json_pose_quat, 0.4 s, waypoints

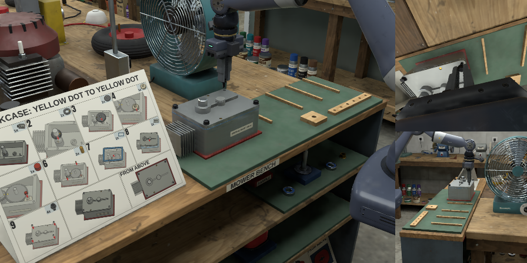R 634 -26 152, -1 1 -100, -22 -98 -1, 12. Base. Camera -48 1046 653, 52 -71 -48, -81 -59 0
{"arm": {"position": [0.634, -0.026, 0.152], "rotation": [0.006, -0.994, 0.111, 0.004], "gripper": 0.012}, "base": [0.000, 0.000, 0.000]}

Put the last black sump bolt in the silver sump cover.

{"arm": {"position": [0.633, -0.028, 0.151], "rotation": [0.005, -0.994, 0.111, 0.003], "gripper": 0.000}}
